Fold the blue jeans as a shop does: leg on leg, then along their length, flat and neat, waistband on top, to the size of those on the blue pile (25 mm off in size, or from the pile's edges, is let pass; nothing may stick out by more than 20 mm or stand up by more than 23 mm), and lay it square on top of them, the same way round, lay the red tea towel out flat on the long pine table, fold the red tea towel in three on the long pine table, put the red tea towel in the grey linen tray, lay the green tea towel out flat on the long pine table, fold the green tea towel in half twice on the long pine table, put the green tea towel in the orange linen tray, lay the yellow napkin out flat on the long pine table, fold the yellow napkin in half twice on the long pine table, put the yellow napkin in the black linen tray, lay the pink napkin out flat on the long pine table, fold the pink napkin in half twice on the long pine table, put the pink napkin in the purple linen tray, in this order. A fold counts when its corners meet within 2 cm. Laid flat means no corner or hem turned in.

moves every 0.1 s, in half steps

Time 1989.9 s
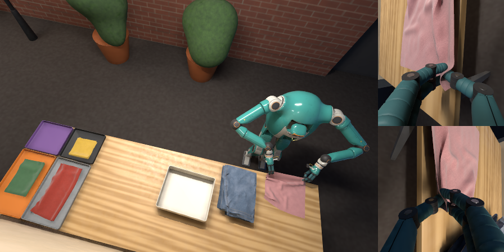C561 R692905371523570432488433427000t500498645i512504646m488503647e618857454 L761906357453570446516567573000t500511643i512503644m488503645e860854408

R493422479502502500500 L499422478
R494420475 L496418476502502500500
R497420470502500500500 L496418474504502499500
R494418468504500499500 L492418475504500499500
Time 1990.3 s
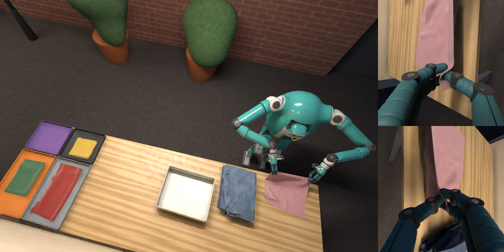C561 R691888366523571433487434426000t500498645i512504646m488503647e616846448 L760889352453571448517566574000t500511643i512503644m488503645e860842403

R494416468 L489418472
R493416473502500500500 L491420469502500500500
R492418473502500500500 L494422468504500499500
R490420474502500500500 L493418469
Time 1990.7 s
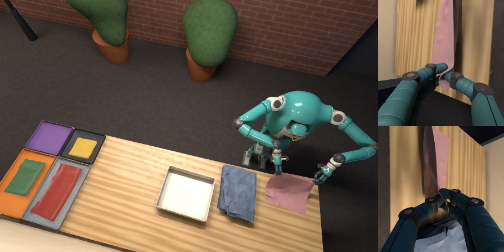C561 R690870360523572434486436425000t500498645i512504646m488503647e616835443 L759871345453572449517564575000t500511643i512503644m488503645e857832398

R489422472504500499500 L490418467502500500500
R489422472 L490418467502500500500
R489422470502500501500 L491420469502500500500
R487422470502500501500 L489420472502500500500
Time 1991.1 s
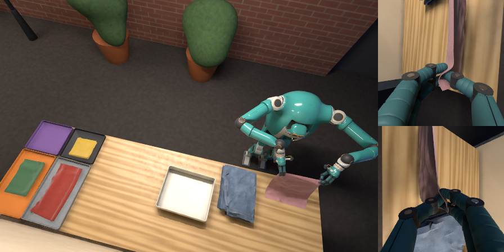C561 R687853354523573436486437423000t500498645i512504646m488503647e618825439 L757854338454573450517563576000t500511643i512503644m488503645e853824393

R487420470502500500500 L487422472502500500500
R489418470t500525484 L487422472
R489418470 L490422474
R490418474498500500500 L490420474498500500500
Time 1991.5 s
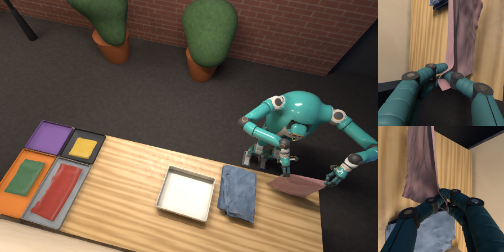C561 R685835347524574437486438423000t500498645i512504646m488503647e621817434 L754837333454574451518562577000t500511643i512503644m488503645e847817388

R488420476496500501500 L487420472496500501500
R485420479496500501500 L486420475
R483418481496500501500 L485420479496500501500
R484418483494500501500 L485416481494500501500
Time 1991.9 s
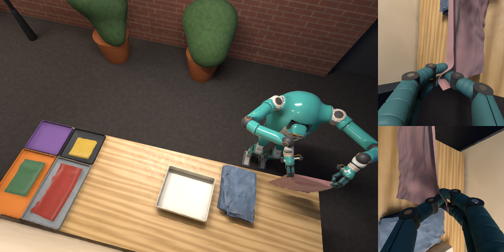C561 R682818342524572435487436424000t500498645i512504646m488503647e624809431 L751819327453573450517564575000t500511643i512503644m488503645e839810385

R486420485494502501500 L486416485
R487428489496502501500 L487426491496498501500
R488438493496500501500 L490440494494500499500
R491454496 L493456498
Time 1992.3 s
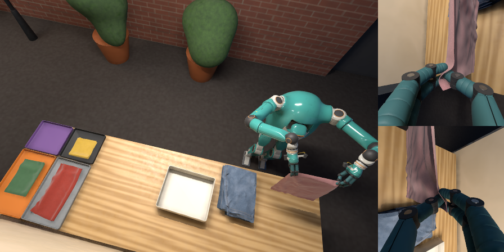C561 R679802340523571433487434426000t500498645i512504646m488503647e628801429 L748803325453571447517566573000t500511643i512503644m488503645e833802383

R496468499 L498470499498500500500
R498484500498500500500 L500486498
hold
hold
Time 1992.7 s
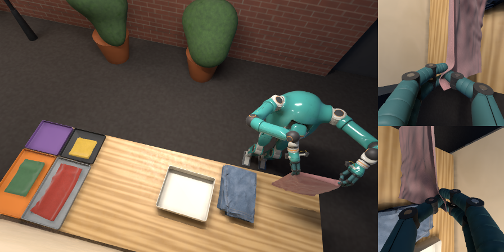C561 R678798340523570432487433427000t500498645i512504646m488503647e629799429 L748799324453570447517567573000t500511643i512503644m488503645e831800383

hold
hold
R500500500
hold
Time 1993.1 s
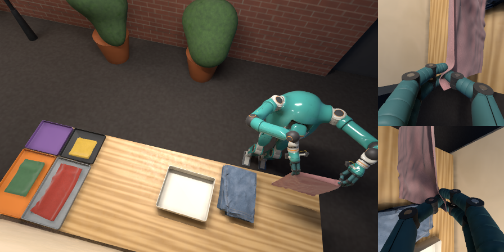C561 R678798340523570432487433427000t500498645i512504646m488503647e629799429 L748799324453570447517567572000t500511643i512503644m488503645e831800383

hold
hold
hold
hold
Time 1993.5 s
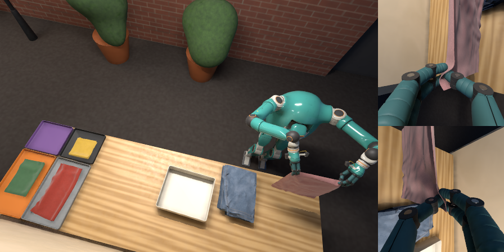C561 R678798340523570432487433427000t500498645i512504646m488503647e629799429 L748799324453570447517567572000t500511643i512503644m488503645e831800383

hold
hold
hold
hold
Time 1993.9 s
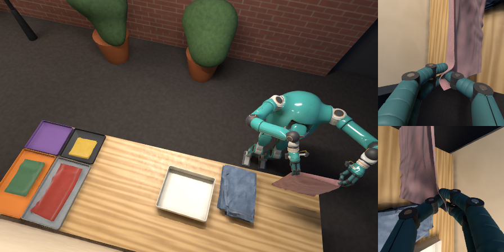C561 R678798340523570432487433427000t500498645i512504646m488503647e629799429 L748799324453570447517567573000t500511643i512503644m488503645e831800383

hold
hold
hold
B500499500
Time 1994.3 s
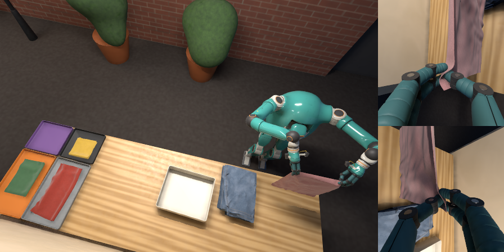C561 R678798340523570432487433427000t500498645i512504646m488503647e629799429 L748799324453570447517567573000t500511643i512503644m488503645e831800383

B500497500
B500496500
L498498500 B500495500
B500494500
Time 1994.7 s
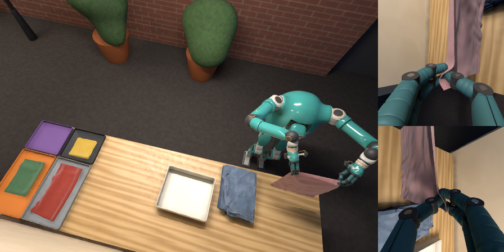C561 R677798340523570432487433427000t500498645i512504646m488503647e627799429 L746799325453570447517567572000t500511643i512503644m488503645e830800383

B500493500
B500492500
B500491500
B500489500
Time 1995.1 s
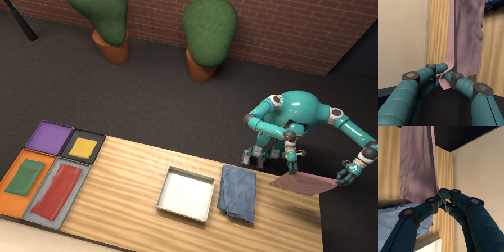C561 R674798341523570432487433427000t500498645i512504646m488503647e624799430 L743799326453570447517567573000t500511643i512503644m488503645e826800384

B500488501
B500487501
B500486500
B500484500
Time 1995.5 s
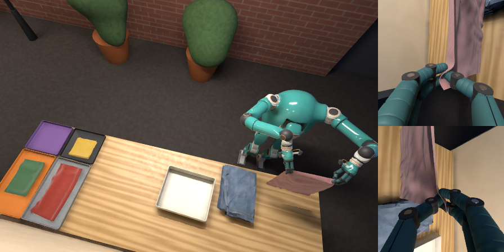C561 R668798342523570432487433427000t500498645i512504646m488503647e618799431 L738799327453570447517567573000t500511643i512503644m488503645e821800385

B500483500
B500482500
B500481500
B500480501
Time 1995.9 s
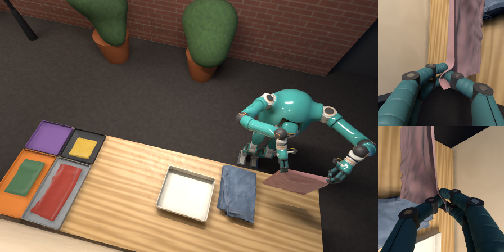C561 R661798344523570432487433427000t500498645i512504646m488503647e611799433 L730799329453570447517567573000t500511643i512503644m488503645e813800387

B500479501
B500478500
B500477500
B500476501
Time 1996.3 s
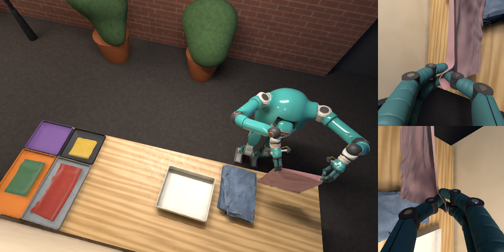C561 R652798346523570432487433427000t500498645i512504646m488503647e602799435 L721799331453570446517567573000t500511643i512503644m488503645e804800389

B500475501
B500473500
B500472500
B500472501
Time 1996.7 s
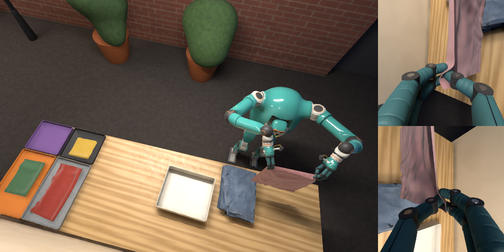C561 R641798348523570432488433427000t500498645i512504646m488503647e590799437 L710799333453570446517567573000t500511643i512503644m488503645e793800392

B500471501
B500470500
B499469500
B499469501
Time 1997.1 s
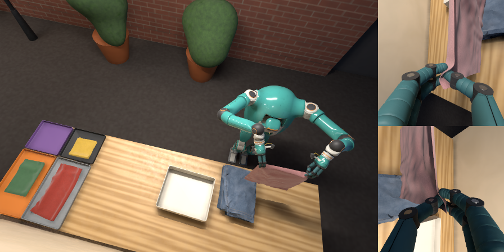C561 R628798351523570432488433427000t500498645i512504646m488503647e578799440 L698799336453570446517567573000t500511643i512503644m488503645e781800395

B500468501
B500467501
B500466501
B500465500
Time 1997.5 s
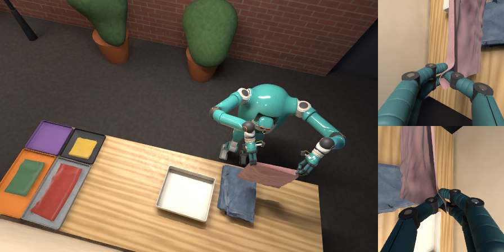C561 R615798354523570432488433427000t500498645i512504646m488503647e564799443 L684799340453570446516567573000t500511643i512503644m488503645e767800399

B500464500
B500464501
B500464501
B500463501
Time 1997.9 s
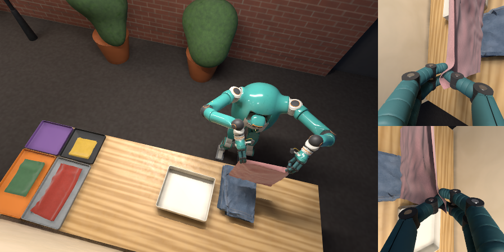C561 R600798358523570432488433427000t500498645i512504646m488503647e549799446 L669799343453570446516567573000t500511643i512503644m488503645e752800402

B500462501
B500462501
B500461500
B500461500
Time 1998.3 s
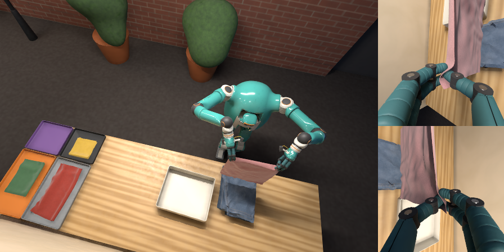C561 R584798361524570432488433427000t500498645i512504646m488503647e533799450 L653799347453570446516567573000t500511643i512503644m488503645e736800406

B500461501
B500460501
B500459501
B500459501
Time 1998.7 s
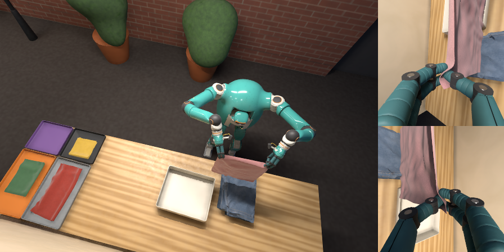C561 R567798365524570432488433427000t500498645i512504646m488503647e516799453 L637799351453570446516567573000t500511643i512503644m488503645e719800410

B500459501
B500459501
B500459500
B499459500
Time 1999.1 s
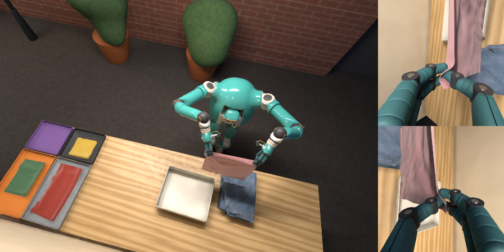C561 R550798368524570433489433427000t500498645i512504646m488503647e498799457 L619799354454570446516567573000t500511643i512503644m488503645e702800414

B499459501
B500459501
B500458501
R500500498 B500458501
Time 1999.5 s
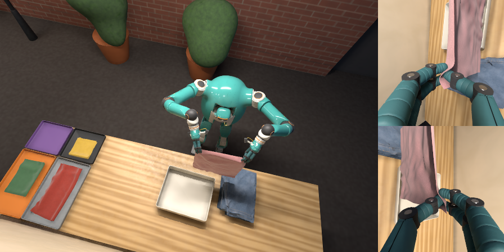C561 R533798372524570433489433427000t500498645i512504646m488503647e481799461 L602799358454570446515567573000t500511643i512503644m488503645e684800418

B500458501
B500459501
B500459501
B500459500
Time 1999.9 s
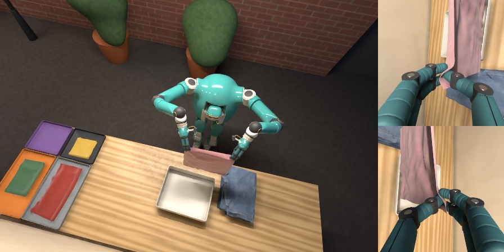C561 R515798376524570433489433427000t500498645i512504646m488503647e463799464 L585799362454570445515567573000t500511643i512503644m488503645e667800422

B500459500
B500459501
B500459501
B500460501
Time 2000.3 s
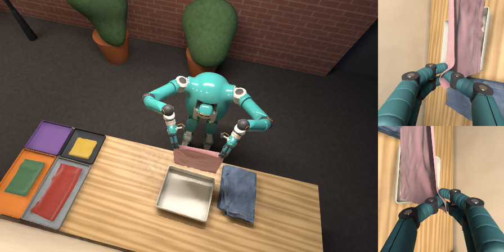C561 R498798379524570433489433427000t500498645i512504646m488503647e446799468 L568799366454570445515567573000t500511643i512503644m488503645e649800426

B500460501
B500461501
B500461501
B500461500
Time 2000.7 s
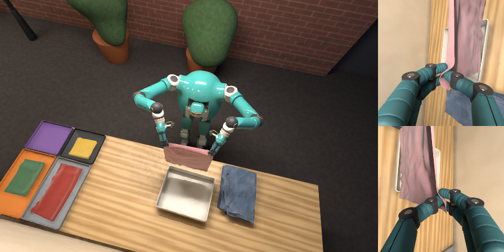C561 R481798383525570433489433427000t500498645i512504646m488503647e429799471 L551799369454570445515567573000t500511643i512503644m488503645e633800430

B500462500
B500462501
B500463501
B499464501
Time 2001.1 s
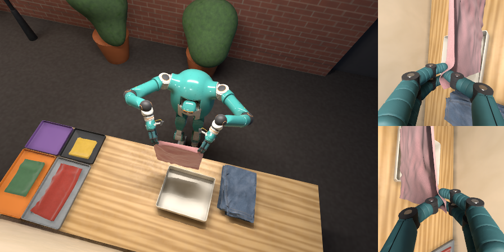C561 R465798386525570433489433427000t500498645i512504646m488503647e413799474 L535799373454570445515567573000t500511643i512503644m488503645e617800434

B499464501
B500464501
B500465500
B500466500
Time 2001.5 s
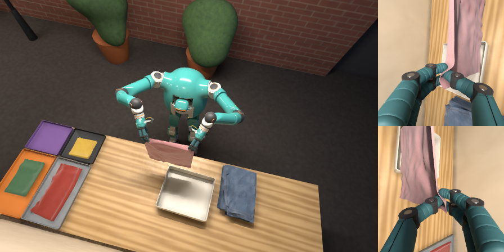C561 R450798389525570433489433427000t500498645i512504646m488503647e398799477 L520799376454570445515567573000t500511643i512503644m488503645e602800437

B500467501
B500468501
B500469501
B500469500
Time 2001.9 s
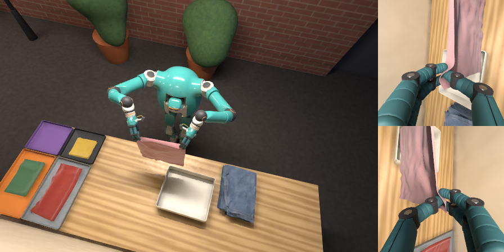C561 R437798392525570433490433426000t500498645i512504646m488503647e384799480 L507799379455570445515567573000t500511643i512503644m488503645e588800440

B500470500
B500471500
B500472501
B500473501
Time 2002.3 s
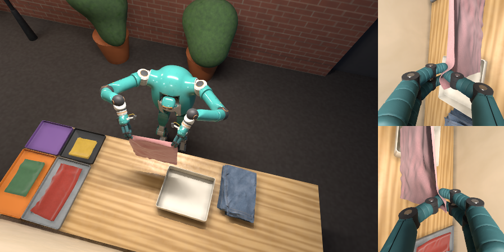C561 R425798394525570433490433426000t500498645i512504646m488503647e372799482 L494799382455570445514567573000t500511643i512503644m488503645e576800443

B500474501
B500475500
B500476500
B500477500
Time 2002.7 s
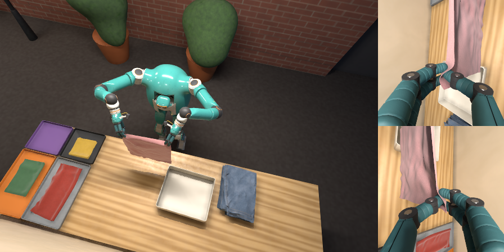C561 R414798396525570433490433426000t500498645i512504646m488503647e361799484 L484799384455570445514567573000t500511643i512503644m488503645e565800445

B500478501
B500479501
B500480500
B500481500
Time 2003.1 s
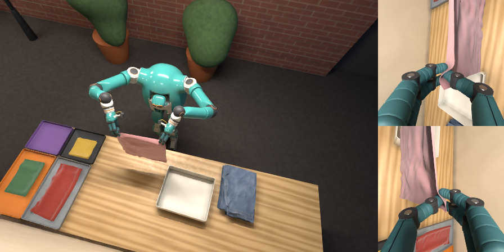C561 R405798398525570433490433426000t500498645i512504646m488503647e352799486 L475799385455570445514567573000t500511643i512503644m488503645e556800447

B500482500
B500483501
B500485501
B500486500
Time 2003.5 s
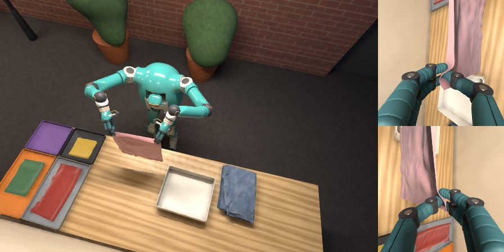C561 R398798399525570433490433426000t500498645i512504646m488503647e345799487 L468799387455570445514567573000t500511643i512503644m488503645e549800448

B500487500
B500488500
B500489500
B500490500
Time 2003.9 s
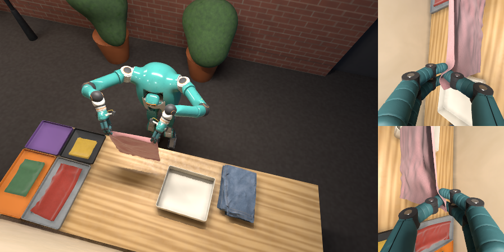C561 R393798400525570433490433426000t500498645i512504646m488503647e340799488 L463799388455570445514567573000t500511643i512503644m488503645e544800449

B500492500
B500493500
B500494500
B500496501
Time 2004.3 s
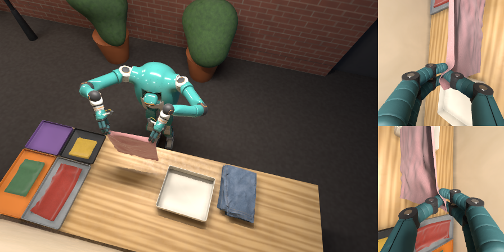C561 R390798401525570433490433426000t500498645i512504646m488503647e337799488 L460799389455570445514567573000t500511643i512503644m488503645e541800450

B500497500
hold
hold
hold
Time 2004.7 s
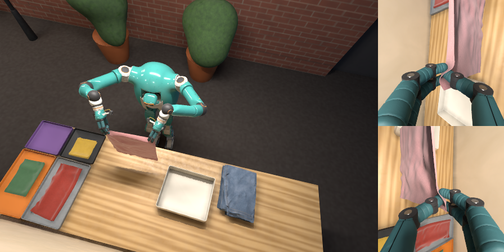C561 R389798401525570433490433426000t500498645i512504646m488503647e336799489 L459799389455570445514567573000t500511643i512503644m488503645e540800450

hold
R500500500 L500500500
hold
B497495497
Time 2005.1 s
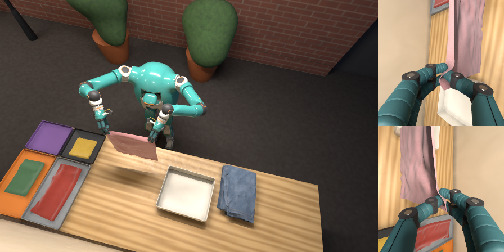C561 R389798401525570433490433426000t500498645i512504646m488503647e336799488 L459799389455570445514567573000t500511643i512503644m488503645e540800450

B492486493
B487479489
B485477488
B487480490
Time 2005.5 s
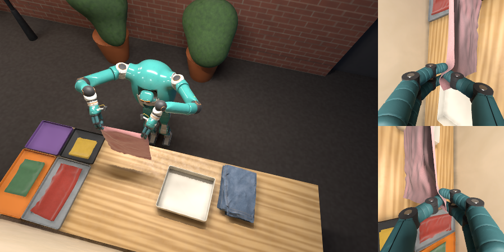C561 R376797411523570432487433427000t500498645i512504646m488503647e328799498 L446798396453570446517567572000t500511643i512503644m488503645e531800454

B493488494
hold
hold
hold
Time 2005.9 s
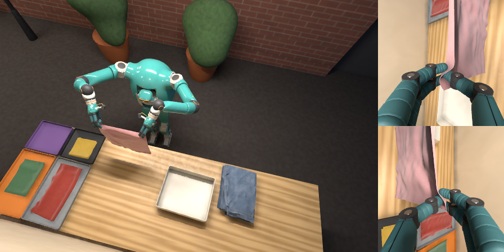C561 R375798412523570432487433427000t500498645i512504646m488503647e325799502 L444799396453570447517567573000t500511643i512503644m488503645e527800455

hold
hold
hold
hold
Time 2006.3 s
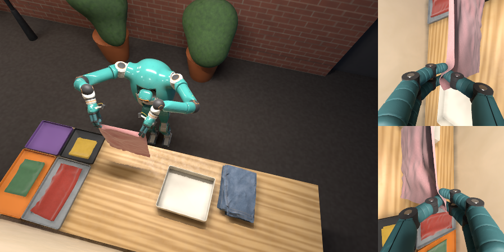C561 R375798412523570432487433427000t500498645i512504646m488503647e325799501 L444799397453570447517567572000t500511643i512503644m488503645e527800455

hold
hold
hold
R500500500 L500500500
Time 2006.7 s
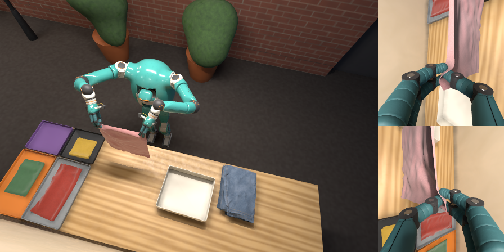C561 R375798412523570432487433427000t500498645i512504646m488503647e325799501 L444799397453570447517567572000t500511643i512503644m488503645e527800455

hold
hold
hold
hold
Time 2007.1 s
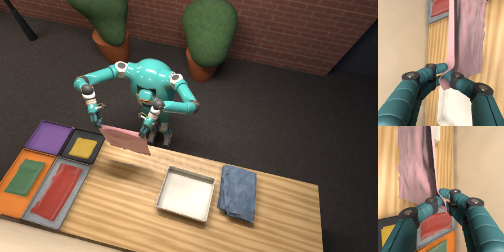C561 R375798412523570432487433427000t500498645i512504646m488503647e325799501 L444799397453570447517567573000t500511643i512503644m488503645e527800455

hold
hold
hold
hold
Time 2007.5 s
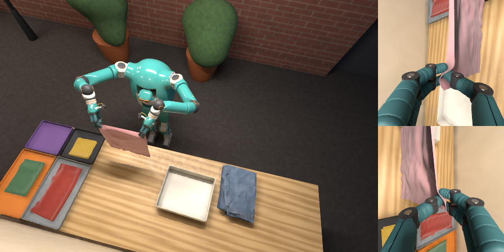C561 R375798412523570432487433427000t500498645i512504646m488503647e325799501 L444799397453570447517567573000t500511643i512503644m488503645e527800455

hold
hold
R498504492 L496502493
R493508481 L494506483
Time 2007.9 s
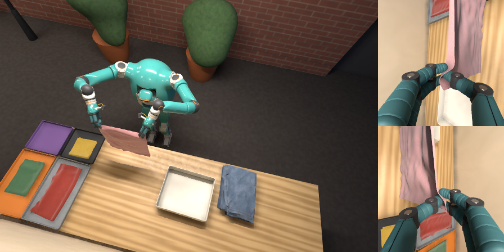C561 R375798411523570432487433427000t500498645i512504646m488503647e325799501 L444799396453570447517567572000t500511643i512503644m488503645e527800455

R489514470 L491512469498500500500
R487518462498500500500 L488516460
R485524454 L486522452498500500500
R484528448496500501500 L486524448
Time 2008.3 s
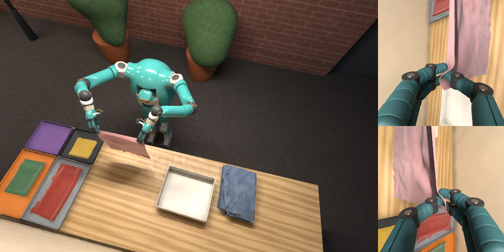C561 R372803402523569432487432427000t500498645i512504646m488503647e328801498 L441803387452569446517567572000t500511643i512503644m488503645e523802453

R483530445 L487528444498500500500
R483530445498502500500 L486530442496500501500
R486532448496502501500 L485532446496500501500
R486534452 L486532448496500501500
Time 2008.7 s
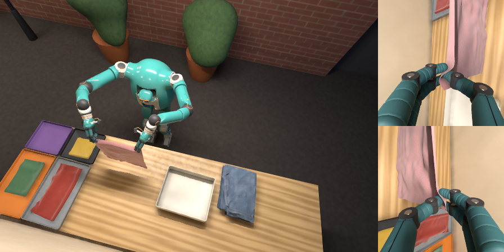C561 R369810390522568430487431429000t500498645i512504646m488503647e332805493 L438810375452568445517569571000t500511643i512503644m488503645e516805450

R486538452496500501500 L487534447496500501500
R487540447496500501500 L489536447496500501500
R487542446494500501500 L487540446494500501500
R487540446494500501500 L485542444494500501500
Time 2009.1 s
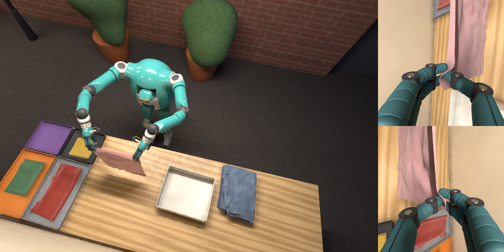C561 R366818379522566428488429431000t500498645i512504646m488503647e337808488 L435818363451566443517571568000t500511643i512503644m488503645e509809448

R486542448494502501500 L487546447494500501500
R487544454494502501500 L491546455494500501500
R490548465494500501500 L494550466494498501500
R495552479 L494552477494498501500
